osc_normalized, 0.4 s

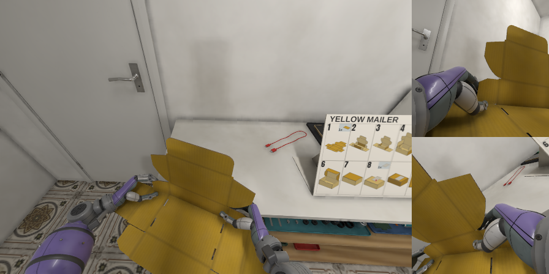R 393 -42 816, 37 84 -39, 91 -42 -5, 21, tips 15 29 125, 21 66 125, 4 63 125, -12 66 121. L 462 216 780, 21 -87 -45, -83 9 -56, 18, tips 18 -33 123, 21 -66 125, 4 -65 125, -12 -61 122. Base. Camera 172 6 1314, 74 6 -66, 8 -100 0

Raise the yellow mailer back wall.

[0.000, 0.000, 0.000, 0.000, 0.000, 0.000, 0.86, -0.005, 0.036, 0.000, 0.000, -0.029, 0.000, 0.000, -0.039, 0.000, 0.000, -0.031, 0.000, 0.000, 0.000, 0.000, 0.000, 0.000, 0.000, 0.53, 0.000, 0.000, 0.000, 0.000, 0.000, 0.000, 0.000, 0.000, 0.000, 0.000, 0.000, 0.000, 0.000, 0.000, 0.000]
